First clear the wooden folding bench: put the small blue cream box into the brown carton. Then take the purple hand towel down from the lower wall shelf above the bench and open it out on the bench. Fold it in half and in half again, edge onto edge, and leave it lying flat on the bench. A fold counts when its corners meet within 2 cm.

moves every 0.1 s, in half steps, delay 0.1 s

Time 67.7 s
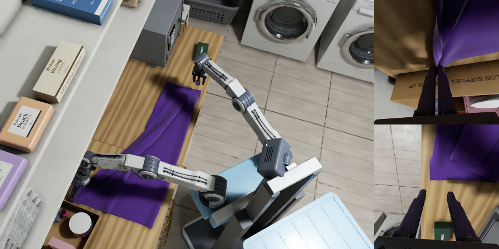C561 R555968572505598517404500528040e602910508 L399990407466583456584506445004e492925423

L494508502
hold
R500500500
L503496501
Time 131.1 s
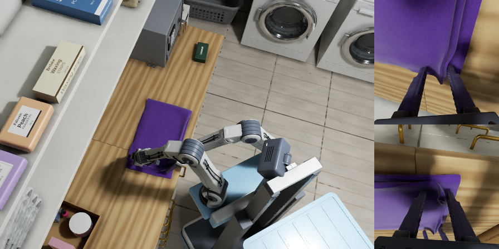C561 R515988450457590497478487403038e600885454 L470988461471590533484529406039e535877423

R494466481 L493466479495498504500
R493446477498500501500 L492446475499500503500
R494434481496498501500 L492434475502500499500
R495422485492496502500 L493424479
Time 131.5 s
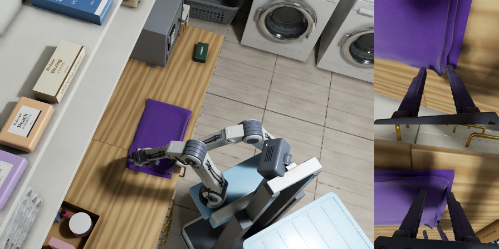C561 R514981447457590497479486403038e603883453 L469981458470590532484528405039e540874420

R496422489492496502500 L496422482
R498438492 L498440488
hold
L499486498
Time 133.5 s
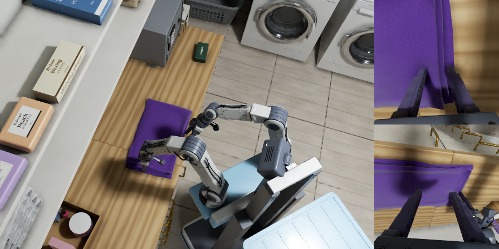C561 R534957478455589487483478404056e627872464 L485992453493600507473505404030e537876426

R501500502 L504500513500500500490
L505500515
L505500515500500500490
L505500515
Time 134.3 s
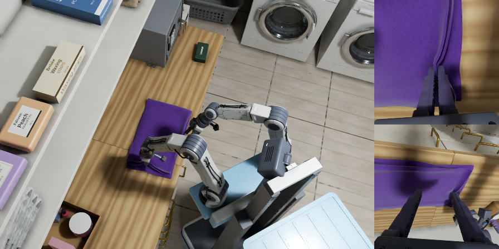C561 R534957478456589488483478404056e627872464 L487991457493599507473505404005e537877428

hold
L500504500500500500490
hold
hold
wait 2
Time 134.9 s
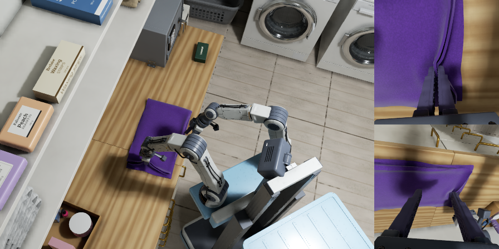C561 R534957478456589488483478404056e627872464 L487991458493599507473505404005e537877428

L501488497
L501472497
L500456494
L501452489
L501466483
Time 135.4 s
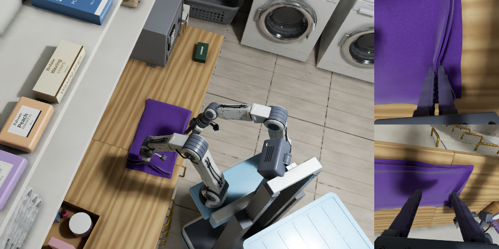C561 R534957478456589487483478404056e627872464 L487987457493599507473505404005e541875426

L499486477
L499508477
L498520480
L500520487
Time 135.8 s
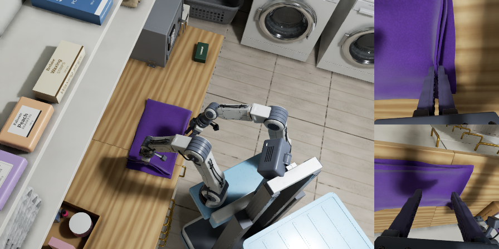C561 R534957479456589487483478404056e627872464 L487985454493599507473505404005e542874425

hold
hold
hold
hold
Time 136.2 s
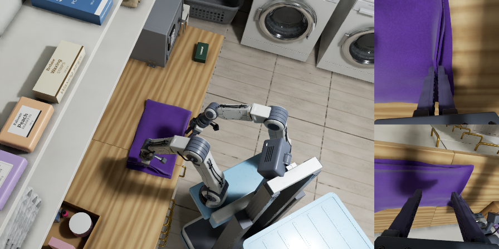C561 R534957479456589488483478404056e627872464 L487987453493599507473505404005e541875425

hold
L499502496
L498504492500500500536
L498504492
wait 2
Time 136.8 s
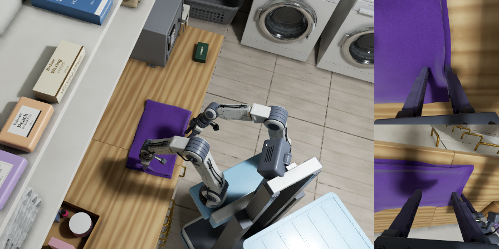C561 R534957478456589488483478404056e627872464 L486988452493599507473505404041e540875424

L499496498
L492472496
L480446496500500500503
L458426499
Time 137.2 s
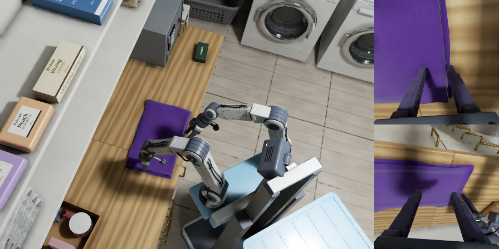C561 R534957479456589487483478404056e627872464 L486986451493600507473505404041e541874424

L434420504500500500506
L415420508
L408424513
L430444510
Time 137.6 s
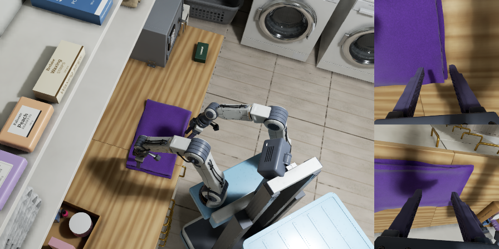C561 R534957479456589488483478404056e627872464 L476974452493599507473505404048e539875423

hold
L484488501
L494496502
hold
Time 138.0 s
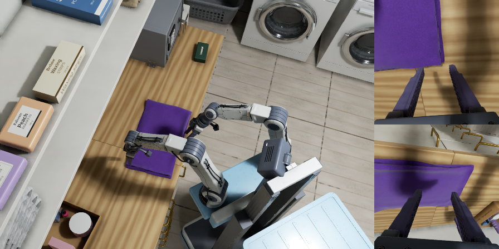C561 R534957478456589488483478404056e627872464 L469968453493600507473505404048e536876424

hold
R516486531503502497505 L509458470
R533470563506504494510 L517418436
R546456590508504491500 L528390403
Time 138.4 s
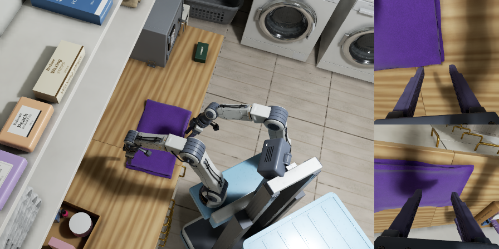C561 R535956481456589488482479404066e628872464 L469966451493600507473505404048e539875422

R553454601509504489504 L536390383500500500513
R552454603509504489500 L544408368497500499500
R554452602509504489505 L553426357496500499509
R554452602509506489500 L557442349494500500500
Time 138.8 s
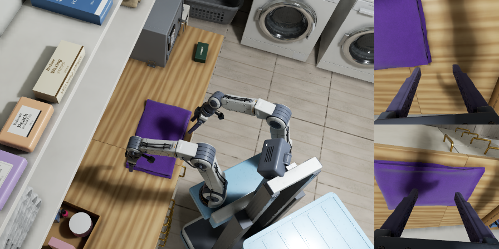C561 R542950494460591493480483404070e630871466 L474951436493599507473505404061e548871415

R554452604509506489505 L559450344492500501510
R554454604511506488500 L561454342
R551456599510504491500 L557458349492500501500
R538468572508502493500 L542470390
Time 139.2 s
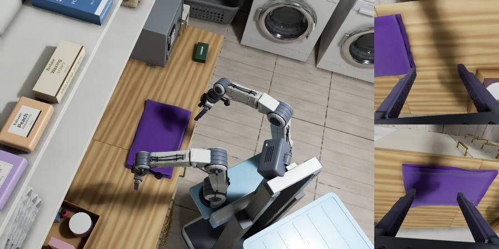C561 R551941512466594499476490404080e632872470 L484941409492600504473502404080e563868410

L526484437
R509492516
hold
hold
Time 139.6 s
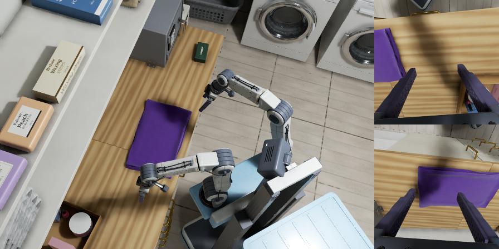C561 R555938519468595502475493403080e632872471 L488938398492600502472500404080e565868410

R500500500 L500500500500500500500
L500500500
hold
hold
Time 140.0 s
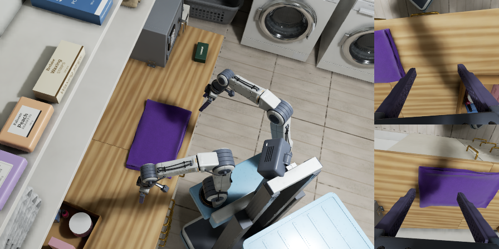C561 R555938519468595502475493403080e632872471 L488938398492600502472500404080e565868410

hold
hold
hold
hold
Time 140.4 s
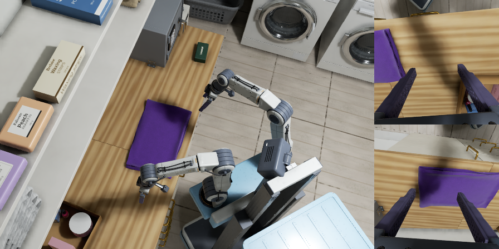C561 R555938519468595502475493403080e632872471 L488938398492600502472500404080e565868410

done
